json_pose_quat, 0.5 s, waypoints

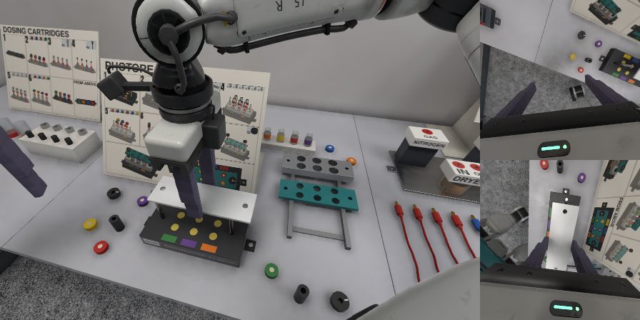R 395 -79 144, 0 0 -100, 78 -63 0, 58. L 495 225 185, 0 0 -100, -15 -99 0, 128. Base. Head -25 43. Camera 145 -35 451, 67 -31 -68, -42 -91 0
{"right": {"position": [0.395, -0.079, 0.144], "rotation": [0.000, 0.903, 0.430, 0.000], "gripper": 0.058}, "left": {"position": [0.495, 0.225, 0.185], "rotation": [0.002, 0.997, -0.077, 0.000], "gripper": 0.128}, "base": [0.000, 0.000, 0.000], "head": [-0.435, 0.743]}

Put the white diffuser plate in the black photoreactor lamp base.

{"right": {"position": [0.411, -0.058, 0.140], "rotation": [0.004, 0.903, 0.430, -0.007], "gripper": 0.048}, "left": {"rotation": [0.003, 0.997, -0.076, 0.001]}}
